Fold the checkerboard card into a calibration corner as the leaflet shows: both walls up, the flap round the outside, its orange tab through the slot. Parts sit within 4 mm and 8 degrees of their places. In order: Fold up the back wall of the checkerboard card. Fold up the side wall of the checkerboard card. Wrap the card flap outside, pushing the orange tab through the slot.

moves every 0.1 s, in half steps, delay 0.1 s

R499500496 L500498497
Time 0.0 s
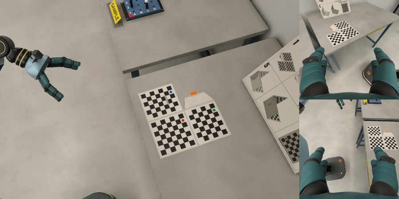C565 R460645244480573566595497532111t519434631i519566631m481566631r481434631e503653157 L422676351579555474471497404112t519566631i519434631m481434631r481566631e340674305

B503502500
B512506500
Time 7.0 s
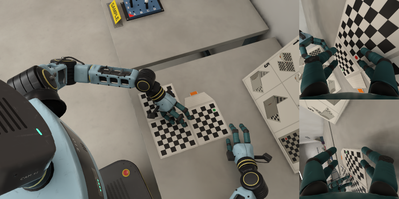C565 R572720314501550586500586450057t519463631i519537631m481537631r481463631e518684212 L521725331559568456446574541053t519532631i519463631m481463631r481532631e413685365

Lt500507501r500508501
Lt500511501r500511501
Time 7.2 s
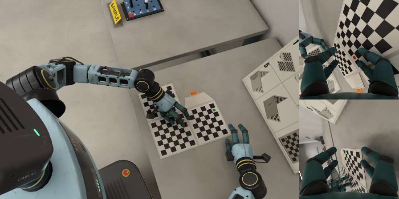C565 R571721314501550586500586450057t519463631i519537631m481537631r481463631e517684212 L521726332559568456446573541048t519528630i519463631m481463631r481528630e412685365

Lt500514502r500514502
Lt500516502r500516502
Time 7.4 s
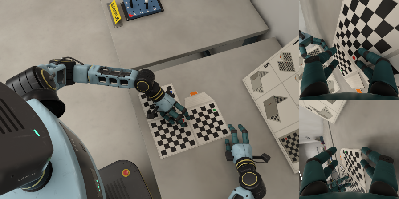C565 R571722314501550586500586450057t519463631i519537631m481537631r481463631e517684213 L521726332558568456445573541048t519528630i519463631m481463631r481528630e413685365

Lt500518502r500518502
Lt500519501r500519501
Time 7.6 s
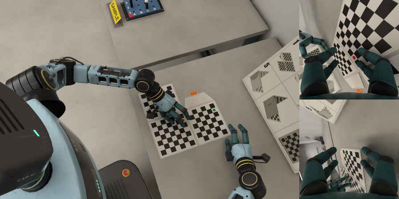C565 R571722314501550586500586450057t519463631i519537631m481537631r481463631e517684213 L521726332558568456445573541049t519528630i519463631m481463631r481528630e413685365

Lt500520501r500521501
R501500501 Lt500522500r500522500
R503502503 Lt500523500r500523500
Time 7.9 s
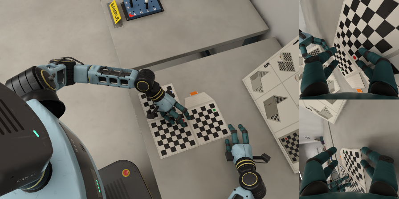C565 R571722314501550586500586450057t519463631i519537631m481537631r481463631e517684213 L521725331559568456445573541050t519530630i519463631m481463631r481530631e413685365

Lt500524500r500524500
Lt500524500r500525499
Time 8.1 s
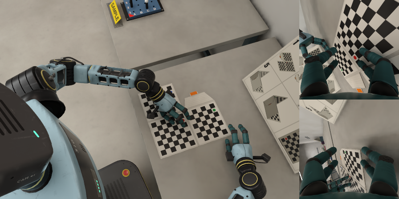C565 R571722314501550586500586450057t519463631i519537631m481537631r481463631e517684213 L521725331559568456446573541051t519531630i519463631m481463631r481531631e413685365

Lt500525500r500525499
Lt500526499r500526499
Lt500527499r500527498
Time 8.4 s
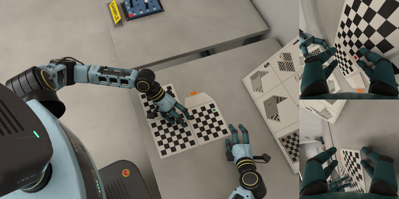C565 R572722314501550586500586450057t519463631i519537631m481537631r481463631e517684213 L521725331559568456446573541053t519532631i519463631m481463631r481532631e413685365

Lr500527498
R500504503 L494524500t500528498r500528498
R499510504 Lt500528498r500528498
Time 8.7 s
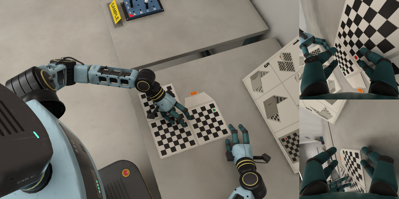C565 R572722314501550587500587450057t519463631i519537631m481537631r481463631e517684213 L521725331559568456446573541054t519533631i519463631m481463631r481534631e413685365

R497514509 Lt500529498r500529498
R497512514
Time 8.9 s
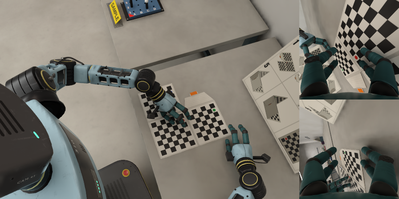C565 R572723314501550587500587450057t519463631i519537631m481537631r481463631e517684214 L521724331559568456446573541054t519534631i519463631m481463631r481534631e413685365

R496506518e504496510 Lt500529497r500529497
R495504520i500501500 Lt500530497r500529497
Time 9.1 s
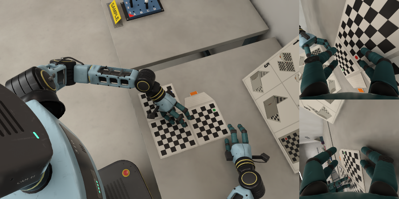C565 R571724315501550587500587450056t519463631i519536631m481536631r481463631e517685215 L521724331559568456446573541055t519535631i519463631m481463631r481535631e413685365

R493498518i500502500
R495486514 Lt500530496r500530496
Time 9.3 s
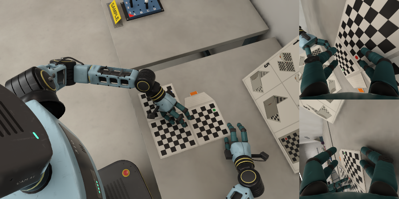C565 R571724316501550586500586450055t519463631i519535631m481535631r481463631e517684215 L521724331559568456446573541055t519535631i519463631m481463631r481535631e413685365

R497482506i500503500m500503500
R504486493 Lt500531496
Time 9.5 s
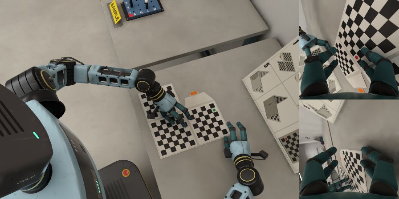C565 R571723317501550586500586450057t519463631i519537631m481538631r481463631e518684215 L521724331559568456446573541056t519535631i519463631m481463631r481536631e413685365

R507502484i500501500 Lr500530496
R506516489m500499500 Lr500530496
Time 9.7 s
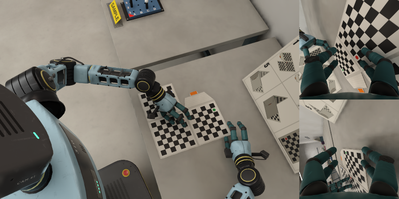C565 R571722316501550586500586450058t519463631i519538631m481538631r481463631e518684215 L521724331559568456446573541056t519536631i519463631m481463631r481536631e413685365

R501520499i500499500 Lt500531496
R497514509
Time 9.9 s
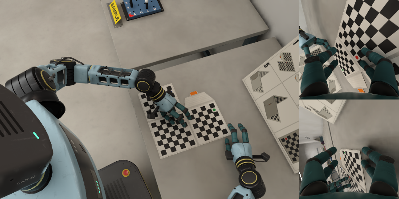C565 R571723315501550586500586450058t519463631i519538631m481538631r481463631e518684214 L521724331559568456446573541056t519536631i519463631m481463631r481536631e413685365

R496508513 Lr500531496
R495502517
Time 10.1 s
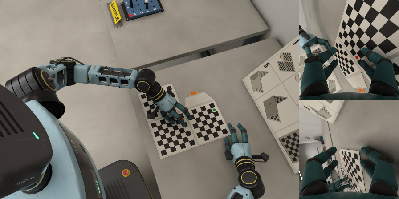C565 R571724315501550587500587450055t519463631i519535631m481535631r481463631e517684215 L521724331559568456446573541056t519536631i519463631m481463631r481536631e413685365

R496496518i500503500 Lt500532496
R495484517m500503501 Lt500532495
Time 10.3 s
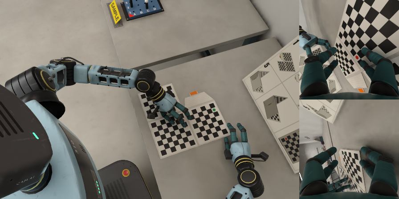C565 R571724316501550586500586450055t519463631i519535631m481535631r481463631e517684215 L521724331559568456446574541056t519536631i519463631m481463631r481536631e413685365

R493472516i500503500
R492462514500498497500i500501500m500501500 Lr500531495
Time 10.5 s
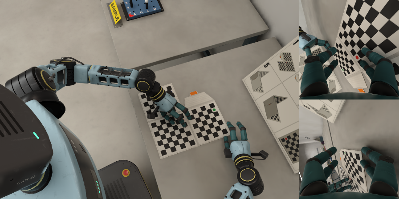C565 R571723317501550586500586450057t519463631i519537631m481538631r481463631e518684216 L521724331559568456446573541057t519536631i519463631m481463631r481537631e413685365

R486458511500496492500m500499500 Lt500532495
R482454510500494483500m500497500
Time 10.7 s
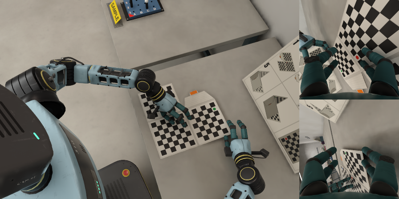C565 R570720318501550586501586450058t519463631i519537631m481541631r481463631e518684215 L522724331559568456446573541057t519537631i519463631m481463631r481537631e413685365

R473452507500490477500m500495500
R468450505498488473500m500494500
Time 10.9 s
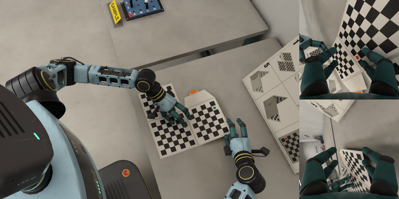C565 R569716318502551586506586449058t519463631i519537631m481542631r481463631e518683213 L522724331559568456446573541057t519537631i519463631m481463631r481537631e413685365

R463450503498488473500m500493500
R460452500500488472500m500492500
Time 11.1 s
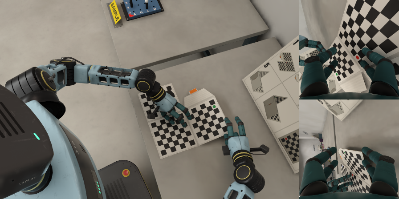C565 R567712318504551586514585449058t519463631i519537631m481541631r481463631e519683211 L522724331559568456446573541057t519537631i519463631m481463631r481537631e413684365

R456454499500486472500m500492500
R452456498500486472500m500491499e501492459 Lr500530496
